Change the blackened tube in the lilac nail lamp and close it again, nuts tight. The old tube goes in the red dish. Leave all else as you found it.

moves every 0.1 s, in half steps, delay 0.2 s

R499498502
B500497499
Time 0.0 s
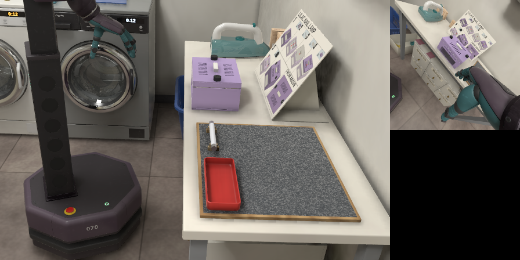C530 R443616566500600500593500536096t515488623i521606624m504606625r487607622l472604602e425492600

B500490495
R500500500 B500481490
B500471484
B500462480
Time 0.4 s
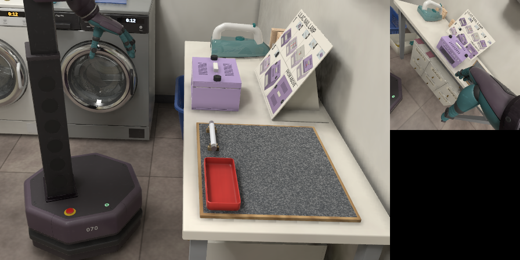C530 R442616563500600500594500535096t515488623i521606624m504606625r487607622l472604602e425492599

B499455476
B499449473
B499443470
B498439468
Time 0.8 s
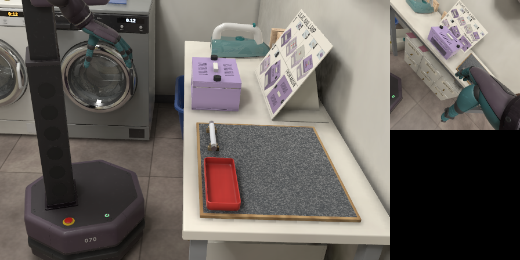C530 R442616543500600500596500529096t515488623i521606624m504606625r487607622l472604602e427492582

B498436466
B498435465
B498436466
B499438467
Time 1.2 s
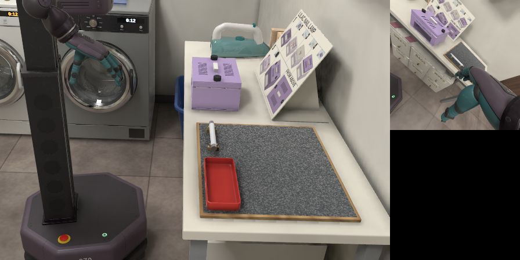C530 R439616512500600500598500519096t515488623i521606624m504606625r487607622l472604602e428492553

B499441469
B499446471
B499451474
B499458478
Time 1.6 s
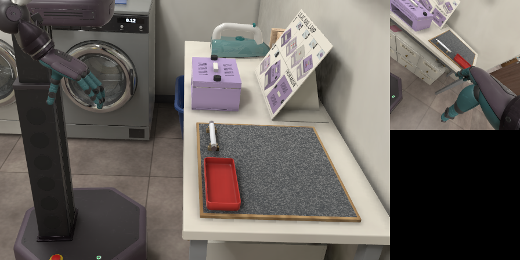C530 R434616482500600500600500509096t515488623i521606624m504606625r487607622l472604602e426492523

B500466482
B500476486
B500485491
hold
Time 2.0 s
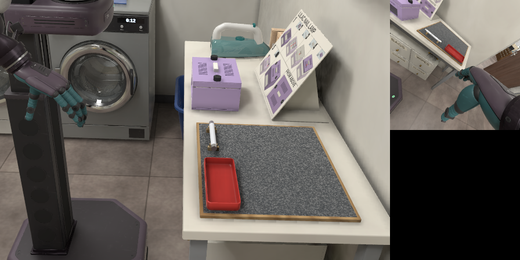C530 R428616463500600500600500503096t515488623i521606624m504606625r487607622l472604602e423491503

hold
hold
hold
hold
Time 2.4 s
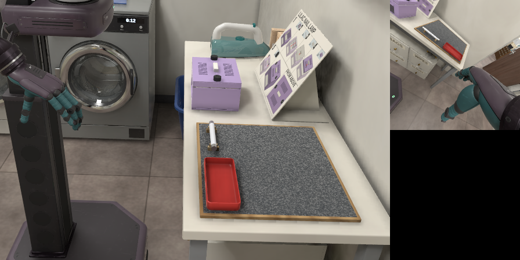C530 R427616461500600500600500502096t515488623i521606624m504606625r487607622l472604602e422491499

hold
hold
hold
hold
Ri501500500r500492501l500499501
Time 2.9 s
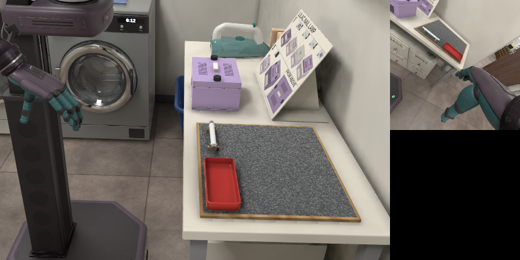C530 R427616460500600500600500502096t515488623i521606624m504606625r487607622l472604602e422492499

Ri502500500m501500500r500462496l502480507
Rm502500500r502437471l505448498
Ri502500500r502447450l507438471
Rr502474451l505459452
Rl502486462
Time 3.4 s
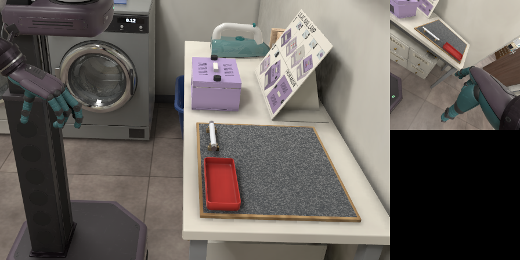C530 R427616460500600500600500502096t515488623i523605624m505606625r488553606l475565607e422492499

Rr501500492l500500482
Rr501500498
R503500506500504500500t500511501i500485501m500488500r500500499l501501498
R510500515500508500500t500512501
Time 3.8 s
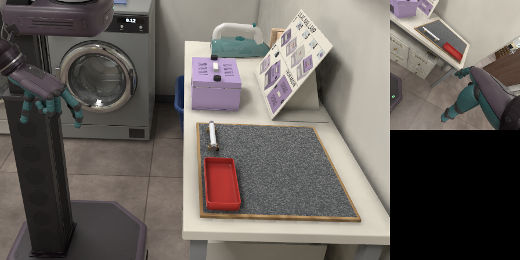C530 R427616460500600500600500502096t515488623i524605624m506606625r490540567l478538561e422492499

R525500529500520500500t500514501i500488500m500488500
R541500551500534500500t500512500i500489500m500488500
R559500572500554500500t500513500i500488500m500488500
R576498595498570499500t500512500i500488500m500488500
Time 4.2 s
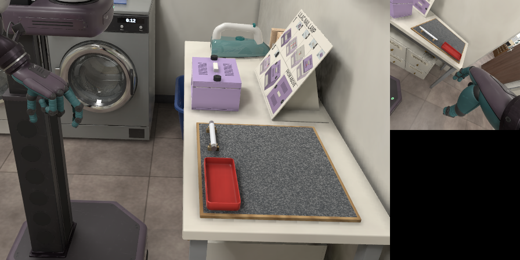C530 R429617463500600500600500495075t515502624i524590625m506593625r490540567l479539560e422491500

R582498605500576500500t500511500i500495500m500488500e500444564
R576500604502574501500t500508500i500495500m500495500e499454556
R568502597502568501500t500502500m500495500e519468544
R562502592502562501500t500499500i500499500m500499500
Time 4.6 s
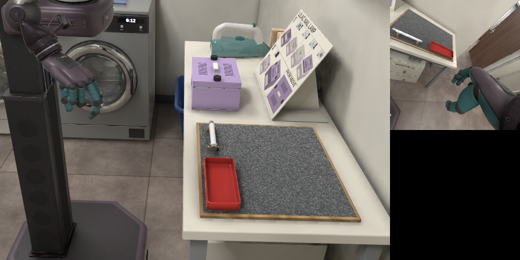C530 R442616477501600499591499459046t515516624i524577626m506577625r490540567l479539560e424483508

R562504588502560501500t501512498i499493499m500492498r500500498l500500498
R563504586501560503500t500502500i500498500m500499500r500500499l500500499
R562504583501560503500i500501500
R561504582499560502500i500503500r500500501l500500501
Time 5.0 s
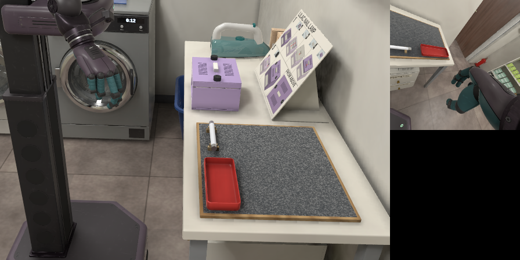C530 R453617491501600500571499430034t515523624i523572625m506572624r490540566l479539559e431478515

R560504579499560502500
R558504578499560502500
R559504577499560502500
R558504578499560502500
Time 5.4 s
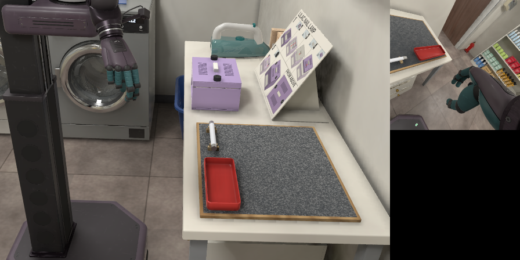C530 R464618504500600500544500410039t515519624i523574625m506574625r490540566l478539560e451478525

R557504580500560500500e563504615
R559504581498558499500e546506597
R564504584501560498500e532510558
R567504588501564498500e526516516
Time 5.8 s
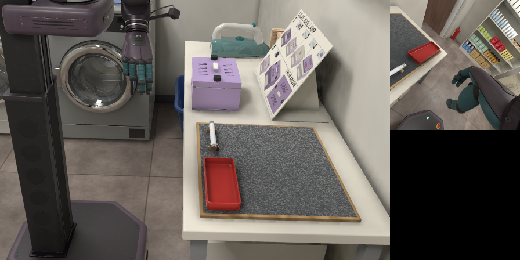C530 R474618517500600499513499401040t515519625i523574625m506574625r490540566l478539560e466479544

R568504593502568501500e530524491
R578504605504578502500e542536489
R587504621504588502500e557548499
R596506635504596502500
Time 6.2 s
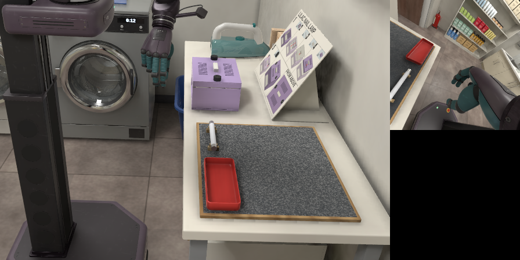C530 R486619530501600498477499403040t515519625i523574625m506574625r490540566l478539560e471481550

R599506641504600502500
R600504639502600501500
R603502634503600499500e567584497
R601500626501598498500e564598469
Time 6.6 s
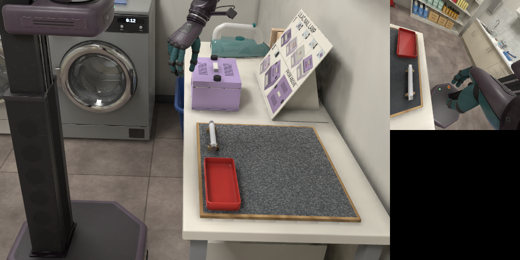C530 R502620552500600499431499427040t515519625i523574625m506574625r490540566l478539560e481490551

R598502618503596499500e560612446
R585506600502584501500e552612444
R570514578500570500500e542604455
R546522550500546500500e531584467
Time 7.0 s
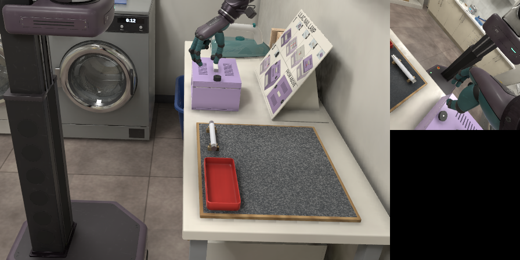C530 R518620573500600500404500472040t515519625i523574625m506574625r490540566l478539560e492505549

R524530522e520564475
R511524506501512498500
hold
hold
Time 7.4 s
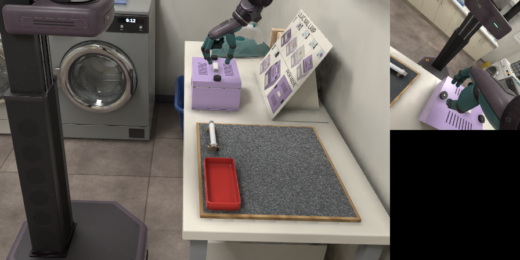C530 R526624582499600500400499497040t515519625i523574625m506574625r490540566l478539560e498519543

R498502499
hold
hold
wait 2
R496498498
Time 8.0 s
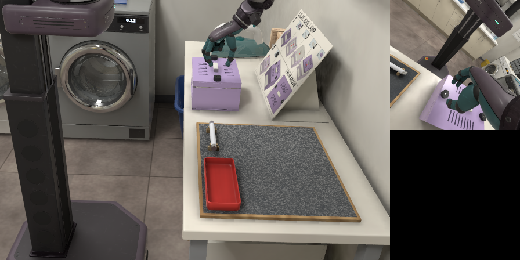C530 R526625582500600500400500499040t515519625i523574625m506574625r490540566l478539560e498522542

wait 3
R496506498
R496516500e506524492
R496534500e509540487
R496546500498500499500e514550491
R496550498
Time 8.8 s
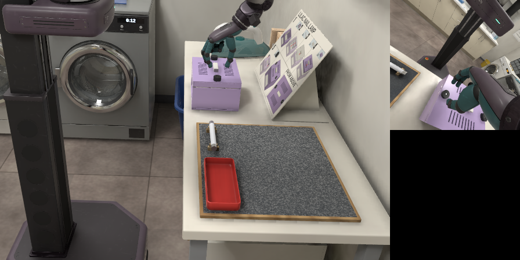C530 R526627582500600500400500499040t515519625i523574625m506574625r490540566l478539560e498522542

R497544501
R497534501500500500500
R498524499
R498514499
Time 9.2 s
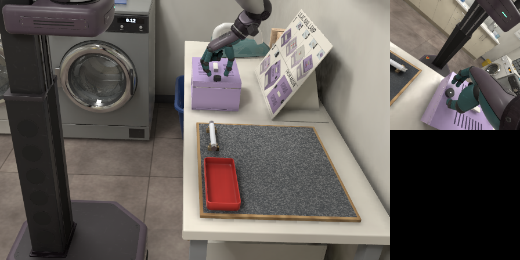C530 R525634582500600500400500499040t515519625i523574625m506574625r490540566l478539560e500529541

hold
hold
hold
Rt500507500i500495500m500494500
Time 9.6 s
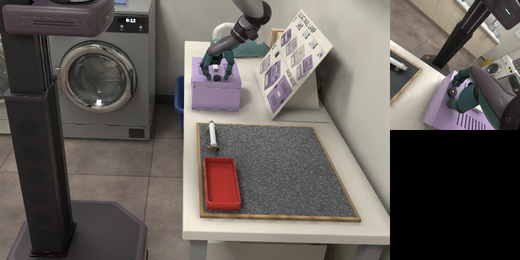C530 R525637582500600500400500499040t515519625i523574625m506574625r490540566l478539560e501532541

R497500501500496500500t500513500i500489500m500488500
R497500501500486500500t500513500i500489500m501488500
R498500499500472500500t500502499i500495500m500499499
R496500500500450500500t500504498i500501500m500500499r500500499l501500499
R496502500500424500500t501512496i499498499m500497498r500500497l501500497
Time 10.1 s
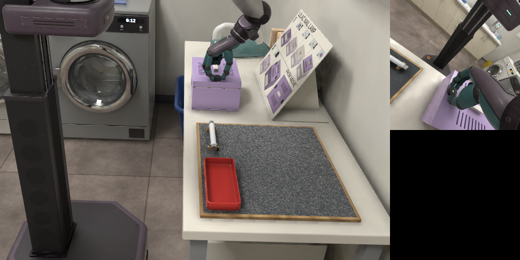C530 R526637582500600500400500494021t515528625i524565625m506564626r490540566l478539560e501532542

R496500500500394500500t502520494i499494498m500492497
R496500500500370500500t501519494i499493498r500500497l501500497
R496500498500356500500t499520493i499492497m500492497r500500497l501500497
R496500498497348501500t498519494
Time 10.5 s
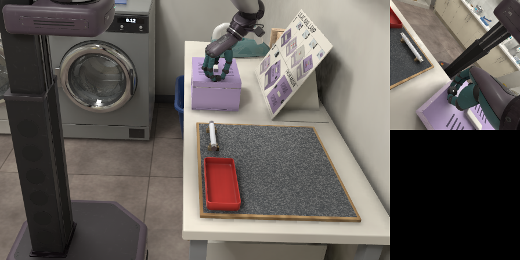C530 R526637582500600500412500452018t518530624i523564625m506563624r490540564l479539557e502531547

R498500499497346501500r500500497l500500498
R498500499497344501500r500501497l500500498
R499500497500344500500
R499500497500346500500r500501498l500501498
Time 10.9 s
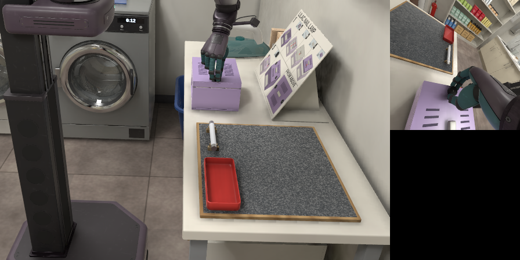C530 R525637582500600500477500403018t517531624i523564624m506563624r490540560l479539554e501524555

R498498499500346500500
R498498499498346499500r500501498
R498498499500346500500e468452449
R497498501500346500500i500494499l500501499
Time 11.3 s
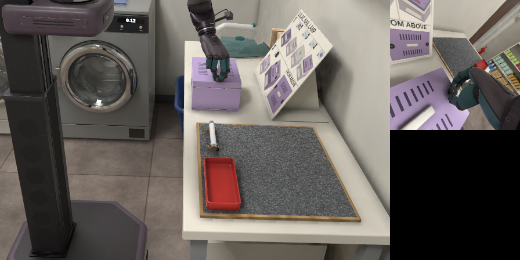C530 R525637582500600500560500420018t516530624i523563624m506563624r490541558l479540552e498514556

R497498501500346500500r499501499e463476399
R497498501500344500500
R497498501501344498500
R497498501503344499500t503521493r500501499l500501500
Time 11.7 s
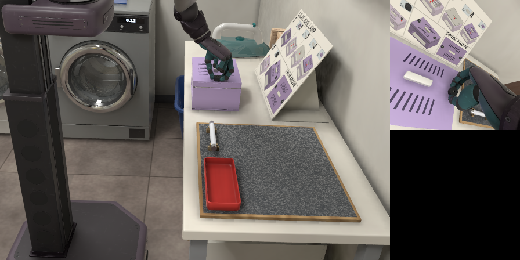C530 R526637582499600500600501493018t514530624i523562624m506563624r490542556l478541551e492507546

R496498500503346499500
R495498497501346498500e449604337
R496498495501346498500
R497498496501346498500t506521493i499496499
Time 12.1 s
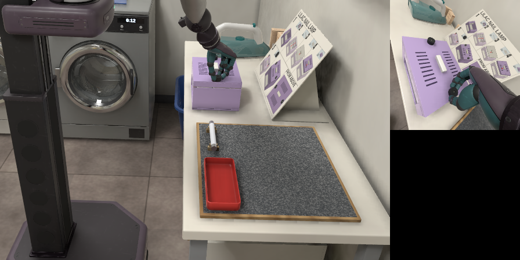C530 R525637583499600500569501572018t513530624i523561624m506563624r490543556l478542551e485510523

R497498496503346499500
R496498498502346501500
R496498500501346503500
R496498500501346503500
